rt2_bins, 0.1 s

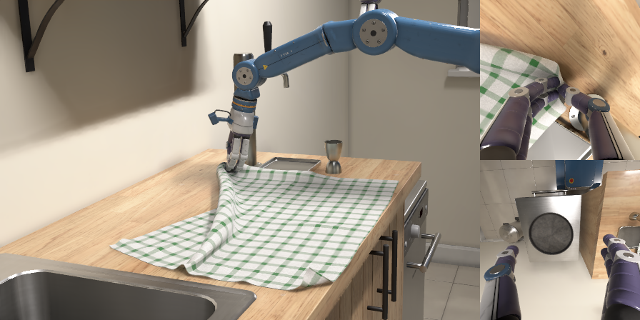R 533 -234 1226, 0 0 -100, 0 100 0, 126, tips 0 -75 146, 12 74 147, -12 74 147. L 771 239 937, 25 0 -97, 62 -77 16, 0, tips 0 5 144, 12 -8 146, -12 -8 146. Camera 76 1709 1340, 40 -88 -23, -91 -41 -4

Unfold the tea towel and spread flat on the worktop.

0 128 128 128 128 128 128 0 128 128 128 128 128 128 128 128 128 128 128 128 128 128 128 187 128 135 129 128 122 128 128 122 128
